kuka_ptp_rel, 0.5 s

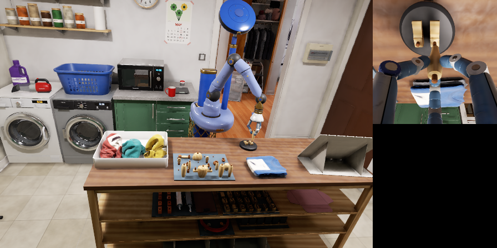R joints -26 21 17 120 -22 38 6, 390 240 121, 14 -5 -99, 60 80 4, 18, tips 0 -17 146, 15 8 146, -15 9 146. Torso joints 593. Base. Camera 1718 -512 860, -88 17 -44, 15 99 7

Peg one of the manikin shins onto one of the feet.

PTP_REL {A1 -0.24, A2 0.25, A3 -0.22, A4 0.46, A5 -0.34, A6 -0.67, A7 0.45}
GRIP(2.9)
